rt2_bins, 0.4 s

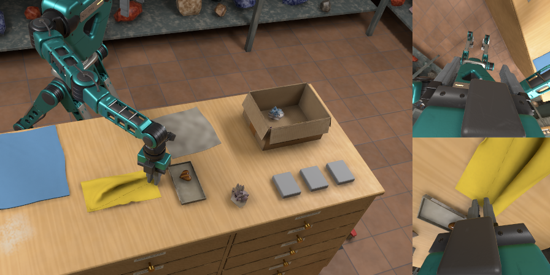R 618 -439 16, 6 -1 -100, -100 -5 -6, 14. L 282 -21 317, 0 0 -100, 0 -100 0, 94. Camera 1009 -1305 1319, -18 64 -74, 90 42 14

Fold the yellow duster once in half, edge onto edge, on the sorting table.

0 122 128 127 127 127 128 255 128 128 128 128 128 128 0
